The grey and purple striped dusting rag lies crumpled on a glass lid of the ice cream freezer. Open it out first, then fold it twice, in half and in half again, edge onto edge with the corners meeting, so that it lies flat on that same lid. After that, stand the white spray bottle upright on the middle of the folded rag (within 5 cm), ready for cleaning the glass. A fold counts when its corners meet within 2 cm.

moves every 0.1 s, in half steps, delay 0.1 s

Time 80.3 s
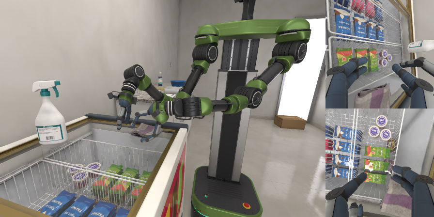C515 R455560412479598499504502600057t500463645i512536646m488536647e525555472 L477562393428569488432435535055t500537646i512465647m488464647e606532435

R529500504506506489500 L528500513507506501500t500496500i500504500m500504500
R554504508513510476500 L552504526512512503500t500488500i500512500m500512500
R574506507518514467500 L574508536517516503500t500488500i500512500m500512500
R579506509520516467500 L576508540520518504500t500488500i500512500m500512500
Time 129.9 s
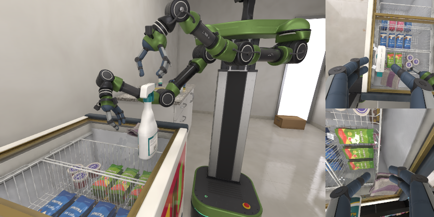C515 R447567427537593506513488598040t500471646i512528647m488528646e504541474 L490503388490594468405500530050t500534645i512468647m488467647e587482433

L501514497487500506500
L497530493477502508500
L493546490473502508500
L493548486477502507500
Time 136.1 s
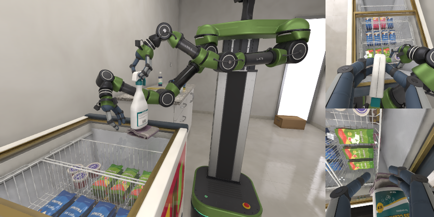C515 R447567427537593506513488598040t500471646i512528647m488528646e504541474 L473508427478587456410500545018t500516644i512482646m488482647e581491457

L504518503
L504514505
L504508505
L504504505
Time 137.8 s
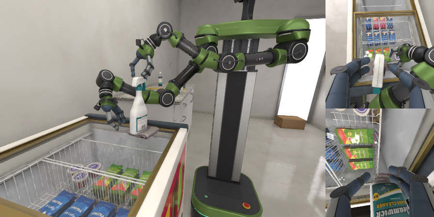C515 R447567427537593506513488598040t500471646i512528647m488528646e504541474 L474503428477587456411500545058t500538646i512463647m488463647e581491457

L560454417i500487499
L565468399
L565478390i500498500
L567482389m500499500
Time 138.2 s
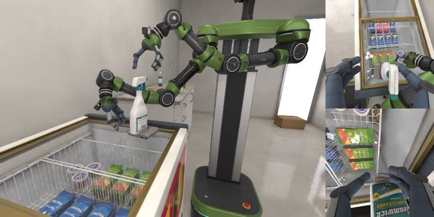C515 R447567427537593506513488598040t500471646i512528647m488528646e504541474 L484496412477587456411499545084t500551645i512450646m488450646e584494447

L567484389
L564484397
L546488428
hold
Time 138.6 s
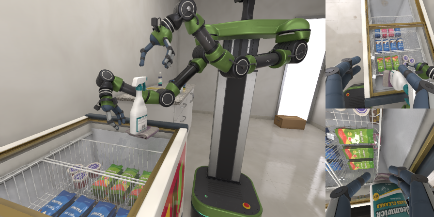C515 R447567427537593506513488598040t500471646i512528647m488528646e504541474 L494494393477587456411499545085t500551645i512450646m488449646e588497437

hold
hold
L504498503
R501492502
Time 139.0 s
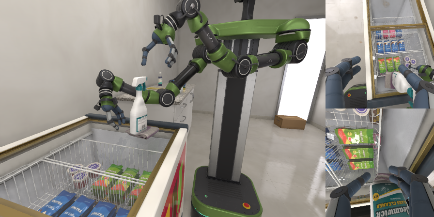C515 R447567427537593506513488598040t500471646i512528647m488528646e504541474 L495493393478587456411500545085t500551645i512450646m488449646e588496436

R493464508496500506500
R483430517493500510500
R478406524491500513500
R474400525493500512500
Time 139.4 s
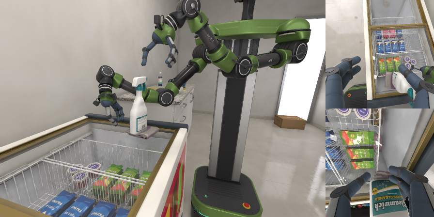C515 R444558429532595503514492599040t500471646i512528647m488528646e502539475 L495494392478587456411500545085t500551645i512450646m488449646e588497436

R473398523493500512500
R475404523494500511500
R483432515
R493464508
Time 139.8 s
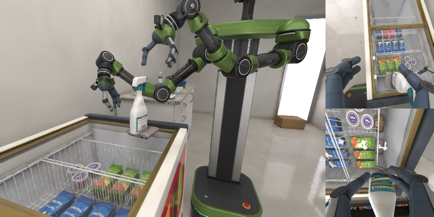C515 R440542433526597500514497599040t500471646i512528647m488528646e497533476 L495494392478587456411500545085t500551645i512450646m488449646e588497436

hold
hold
hold
hold
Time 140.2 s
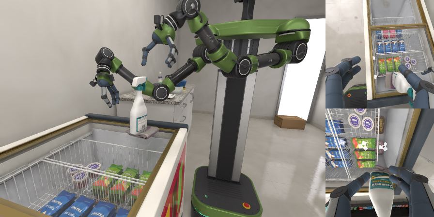C515 R439541433526597500514497599040t500471646i512528647m488528646e496533476 L495494392478587456411500545085t500551645i512450646m488449646e588497436

hold
hold
hold
hold
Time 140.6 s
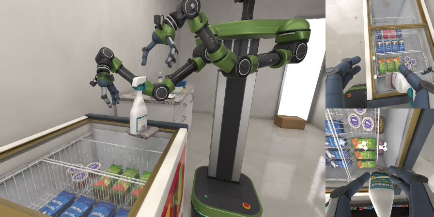C515 R439541433526597500514497599040t500471646i512528647m488528646e496533476 L495493392478587456411500545085t500551645i512450646m488449646e588497436

hold
hold
hold
hold
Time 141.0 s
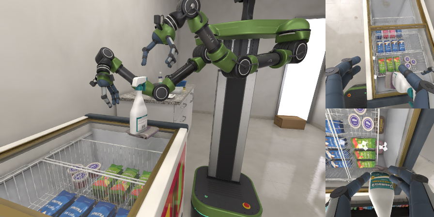C515 R439541433526597500514496599040t500471646i512528647m488528646e496533476 L495493392478587456411500545085t500551645i512450646m488449646e588497436

done
